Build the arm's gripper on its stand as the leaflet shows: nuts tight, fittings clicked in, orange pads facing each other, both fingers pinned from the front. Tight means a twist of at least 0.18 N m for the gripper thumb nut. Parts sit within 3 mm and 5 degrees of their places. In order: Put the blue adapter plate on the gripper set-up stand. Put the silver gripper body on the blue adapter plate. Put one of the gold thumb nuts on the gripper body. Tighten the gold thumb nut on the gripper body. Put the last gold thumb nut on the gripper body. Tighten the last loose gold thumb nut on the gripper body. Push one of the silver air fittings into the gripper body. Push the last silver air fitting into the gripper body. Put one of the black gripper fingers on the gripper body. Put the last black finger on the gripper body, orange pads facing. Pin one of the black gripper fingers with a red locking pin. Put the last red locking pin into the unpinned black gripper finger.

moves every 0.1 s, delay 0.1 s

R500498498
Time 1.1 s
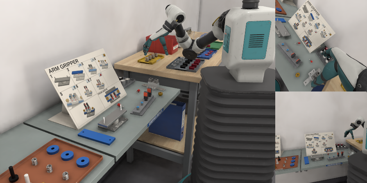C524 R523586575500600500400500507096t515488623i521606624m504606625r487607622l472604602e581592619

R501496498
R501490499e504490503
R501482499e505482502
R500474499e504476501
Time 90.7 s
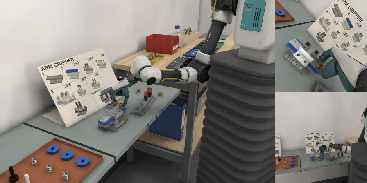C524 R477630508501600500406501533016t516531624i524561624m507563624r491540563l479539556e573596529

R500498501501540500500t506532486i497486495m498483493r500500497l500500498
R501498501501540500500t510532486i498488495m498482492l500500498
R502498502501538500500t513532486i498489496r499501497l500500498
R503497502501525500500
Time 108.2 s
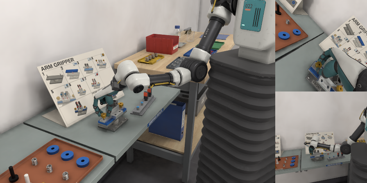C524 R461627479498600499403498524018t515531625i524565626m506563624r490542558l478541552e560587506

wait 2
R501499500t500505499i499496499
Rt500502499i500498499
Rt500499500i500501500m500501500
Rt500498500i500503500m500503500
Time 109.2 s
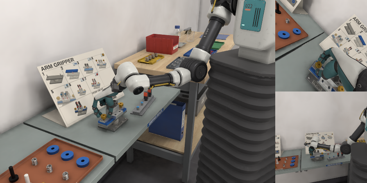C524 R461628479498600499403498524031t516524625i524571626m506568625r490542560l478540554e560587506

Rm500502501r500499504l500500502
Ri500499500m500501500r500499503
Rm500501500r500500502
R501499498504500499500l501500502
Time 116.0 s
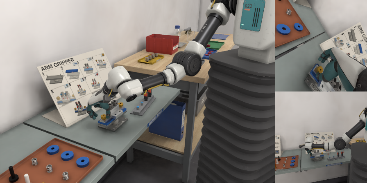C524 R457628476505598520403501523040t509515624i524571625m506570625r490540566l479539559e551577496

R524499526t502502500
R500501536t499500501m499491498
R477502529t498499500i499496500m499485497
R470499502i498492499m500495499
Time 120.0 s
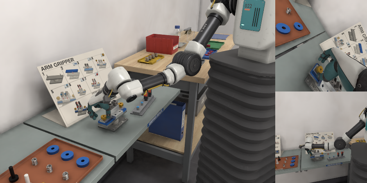C524 R460629475505598520403500524037t511519624i524571625m506571625r490540566l479539559e551577496

R518499529t503502500
R492501535t499500500m499491498
R475502525500500499500m499491498
R483499500498496500500m500498500
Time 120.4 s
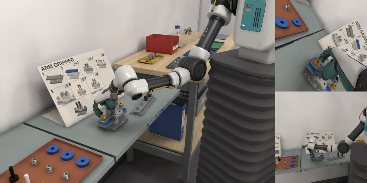C524 R463629481505598520403500524035t516523624i525574626m506572625r490540566l479539559e557584501

R504499482498491499500m500500501
R511499481497487499500m500501501
R506499491496485499500m500501500
R502499500496485499500
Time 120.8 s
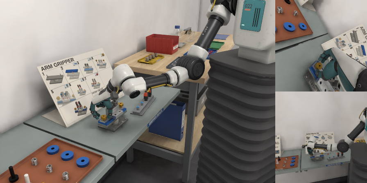C524 R461629478504598517400502509034t515523624i524571625m506571626r490540566l479539559e556582501

R501499503496485499500
R501499502496484499500
R502500500496485499500
R502499499497491500500
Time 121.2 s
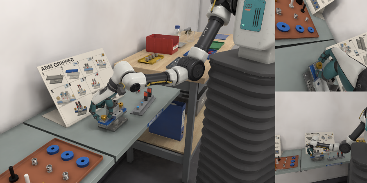C524 R461630478502599512401504486034t515523624i524571625m506571625r490540566l479539559e557586506

hold
hold
hold
R501498500500500499500t500506500i500494500m500494500
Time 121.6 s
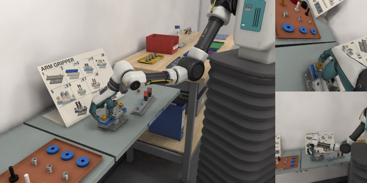C524 R461630478501599510402503481034t515523624i524571625m506571625r490540566l479539559e557586508

R501498499t500512500i500488500m500488500
Rt500504500i500496500m500497500
R502498499t501508498i499498499m500498499r500500499l500500499
Rt503521493i498493497m500494496r500500497l500500497
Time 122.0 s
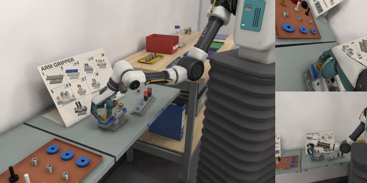C524 R461630478503599510402504481022t514528625i524564626m506565625r490540566l479539559e557586508

R501498500500503501500t504532486i498486494m499487493
R500498500500516502500m499487494r500500497l500500497
R500497499501531503500t504532486i498484494m499485494r500500497
R500497499501538504500t504531487r500500497l501501498
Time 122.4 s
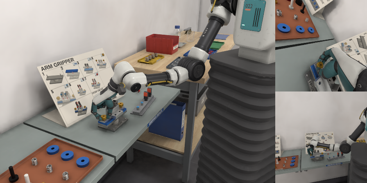C524 R461630478503599510400503496016t514532623i524563624m505563624r490540562l479540556e558586507

R499497499501540505500r500500497l501501498
R500497500502540505500r500500497l500501498
R500497501502538504500
R500496501501525503500t508531487i497486495r500501498l500500498
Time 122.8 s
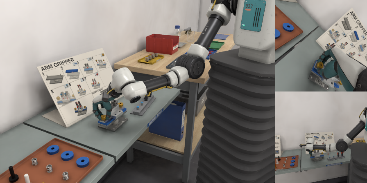C524 R461630478503599510414497550015t511532623i524562624m505562624r490540559l479541553e554580498

hold
hold
Rt510531486r500501499l500501499
hold
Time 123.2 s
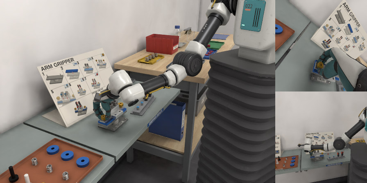C524 R461630477503600509422496563015t511532623i524562624m505563624r490541557l479541552e551576494

hold
Rt505516495i499492498m501493497
Rt499500500i500499500m500499500l500499500
Rt500498500i500502500m500502500
Rt500497500i499504500m499504500
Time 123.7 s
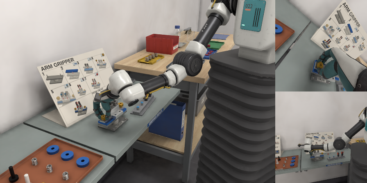C524 R461630478503600510422496563017t511531624i524562625m505563625r490542557l478541551e551576494

Rt501493500i500508500m500508500r500499502l500500501
Rt503493500i500507500m501506500r500497503l500499503
Ri500504500r500499506
Rt502499500r500500504l501499506
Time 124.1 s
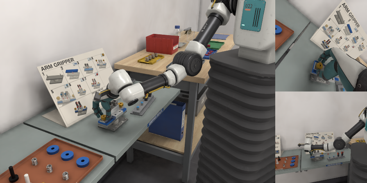C524 R461629478502599510422496563032t512523624i524570625m505570625r491540558l478540552e551576495

R502499499500498500500r500500503
R502499499500494499500t501501501m501500501r500500502
R502499500500483498500r500500502l500500502
R501498501499467497500r500500502
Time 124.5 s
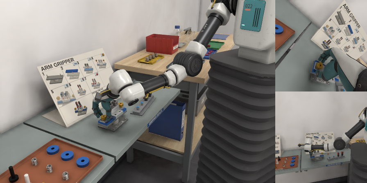C524 R461630478503599510420496560034t514522624i524571625m506571625r491540563l479539558e551577495

R502498501499455496500
R502498500499451495500r499500501
R501498499499455496500
R500498499499472498500
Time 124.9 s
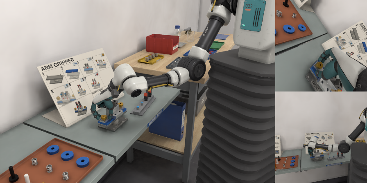C524 R461630478503599511400502506034t515523625i524571625m507571626r490540565l478539559e557585504

R501498499
hold
R502498499499500500500
hold
